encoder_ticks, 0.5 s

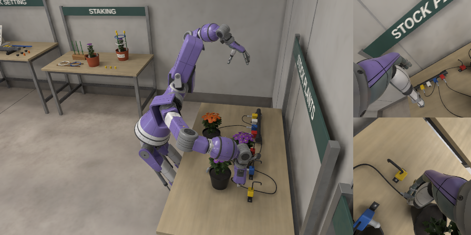R joints 128 65 -121 85 -82 75 -75, 485 -379 94, -7 60 -80, -2 -80 -60, 9, tips 15 35 124, 24 58 126, 6 59 125, -10 43 55. L joints 21 137 41 100 122 -75 38, 431 223 526, 0 0 -100, -100 0 0, 96, tips 15 12 123, 21 -106 124, 4 -106 125, -13 -107 122. Torso joints 439. Base. Camera 430 -1521 1231, -20 82 -54, 98 20 -5
3500,2788,673,3013,1118,2902,1195,9,15,35,124,24,58,126,6,59,125,-10,43,55,2289,3609,2513,3185,3441,1190,2476,96,15,12,123,21,-106,124,4,-106,125,-13,-107,122,439,0,0,2048

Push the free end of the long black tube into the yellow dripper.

3427,2812,674,2941,1135,2825,1194,0,17,50,119,22,49,123,5,51,122,-10,43,55,2289,3609,2514,3185,3441,1190,2476,96,15,12,123,21,-106,124,4,-106,125,-13,-107,122,439,0,0,2048
